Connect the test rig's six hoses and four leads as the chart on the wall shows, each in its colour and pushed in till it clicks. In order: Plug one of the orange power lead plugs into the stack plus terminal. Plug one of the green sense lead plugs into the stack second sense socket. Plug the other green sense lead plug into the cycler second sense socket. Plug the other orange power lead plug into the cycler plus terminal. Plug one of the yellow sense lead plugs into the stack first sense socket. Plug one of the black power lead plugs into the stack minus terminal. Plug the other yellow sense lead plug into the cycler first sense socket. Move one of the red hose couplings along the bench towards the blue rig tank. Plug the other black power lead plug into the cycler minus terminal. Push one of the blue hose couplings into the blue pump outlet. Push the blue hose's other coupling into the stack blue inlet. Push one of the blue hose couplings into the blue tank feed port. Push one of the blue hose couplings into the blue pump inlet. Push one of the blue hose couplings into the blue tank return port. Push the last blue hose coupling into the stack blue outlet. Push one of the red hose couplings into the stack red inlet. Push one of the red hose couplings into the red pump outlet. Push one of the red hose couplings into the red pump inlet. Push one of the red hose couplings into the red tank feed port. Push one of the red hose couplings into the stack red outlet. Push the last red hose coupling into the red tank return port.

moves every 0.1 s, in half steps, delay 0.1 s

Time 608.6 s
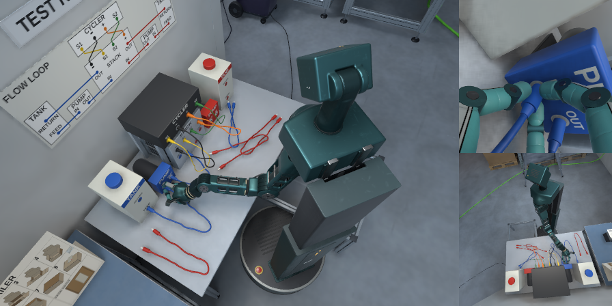C560 R406797375419541542522455587012t500486650i512507650m487507650e522766361

R484494509
hold
hold
R495498502
R506500496
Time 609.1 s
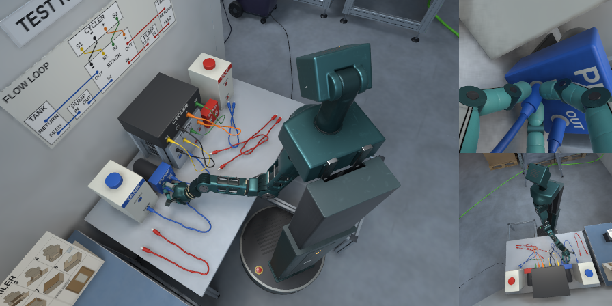C560 R406797375419541542523455587012t500486650i512507650m487507650e522766361

R507500494499500502500
R506500496
hold
hold
R503500499t500526483i470483473m534480471
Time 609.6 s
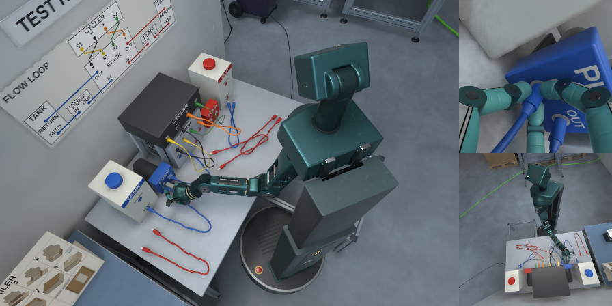C560 R406797375419541543523456586012t500486650i512507650m488507650e523766361

R500500500t500521487i476486480m528484479
Rt500507497i491495495m511494495
Rt500499500i501500500m500500501
Rt500499500i501501500m499500500
R498502499t500499499i502501500m499500499
